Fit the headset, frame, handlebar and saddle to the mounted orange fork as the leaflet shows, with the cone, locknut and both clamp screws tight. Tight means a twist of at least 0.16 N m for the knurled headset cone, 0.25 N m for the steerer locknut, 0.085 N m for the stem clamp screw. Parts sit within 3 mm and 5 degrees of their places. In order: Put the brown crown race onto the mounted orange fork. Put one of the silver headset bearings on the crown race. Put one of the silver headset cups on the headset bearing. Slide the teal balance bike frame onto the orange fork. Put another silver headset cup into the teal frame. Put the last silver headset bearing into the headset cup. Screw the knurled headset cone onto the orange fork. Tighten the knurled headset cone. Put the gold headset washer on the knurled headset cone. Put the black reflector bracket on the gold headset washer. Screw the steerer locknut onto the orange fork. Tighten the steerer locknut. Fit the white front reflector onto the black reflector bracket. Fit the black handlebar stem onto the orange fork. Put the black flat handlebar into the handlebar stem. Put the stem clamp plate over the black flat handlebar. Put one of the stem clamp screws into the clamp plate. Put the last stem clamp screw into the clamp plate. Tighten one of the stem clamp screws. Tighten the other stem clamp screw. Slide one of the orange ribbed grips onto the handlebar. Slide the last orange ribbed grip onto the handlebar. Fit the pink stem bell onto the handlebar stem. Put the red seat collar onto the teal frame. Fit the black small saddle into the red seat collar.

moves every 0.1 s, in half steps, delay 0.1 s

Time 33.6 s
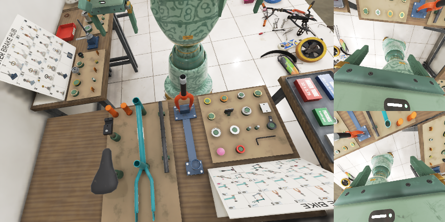C563 R447588373502600502400502503110e395553420 L551593388499600498400499504110e619547413

hold
R501492503 L501492503e499488506
R500478504e503476508 L500478504e499468515
R500460504e506456514 L500460504e495446522
R500448504498500499500e510442516 L500448504497500501500e493438526
R501442503e512434520 L501444503e492436525
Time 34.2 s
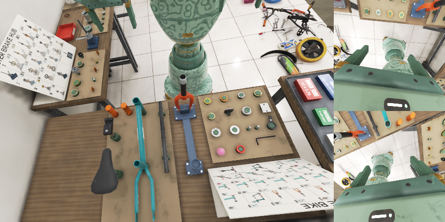C563 R447582374502600502400502503110e396548422 L551587388499600498400499504110e619541415

R500450500e511436517 L500452500500500500500e493444519
R500458500e513436518 L500458500e493448514
R499464497e513436518 L499464497e494452511
R501476498500500500500e510448512 L501476498e496462507
R501492498e506472505 L501492498500500500500e498480504
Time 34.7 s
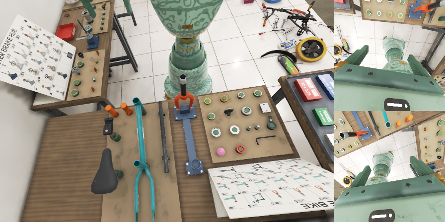C563 R447570373503600502400503503110e399531427 L551576388499600498400499504110e617526420

hold
hold
hold
hold
hold
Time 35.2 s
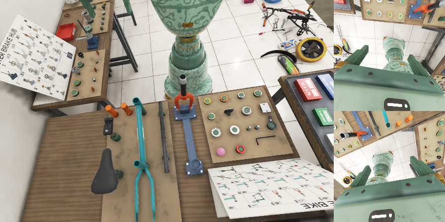C563 R447570373503600502400502503110e400527427 L552576387499600498400499504110e617524421

B503499501
B506497503
B510495504
B513493505
B516492507
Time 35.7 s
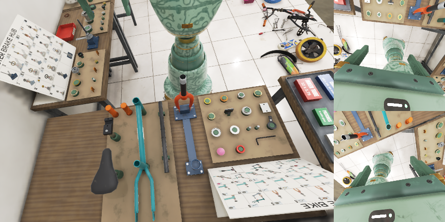C563 R447570370503600502400502503110e399527424 L551575385499600498400499503110e616524419

B518491509
B521490509
B523488510
B525487511
B527487512
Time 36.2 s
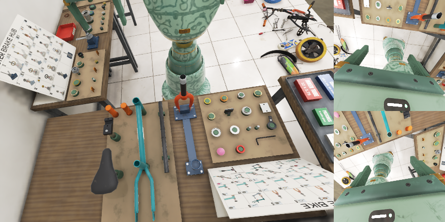C563 R445570357502600502400502499110e395527411 L549575376499600498400499500110e613524413

B528487512
B528486512
B528486512
B528486512
B527487511
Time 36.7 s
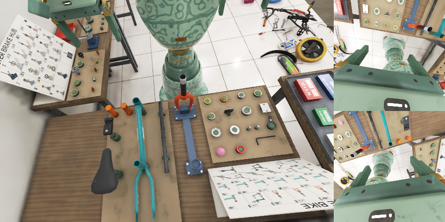C563 R443570340502600502400502495110e391527392 L546575363499600498400499496110e608524403

B525488511
B524488510
B522489510
B519490509
B516492507
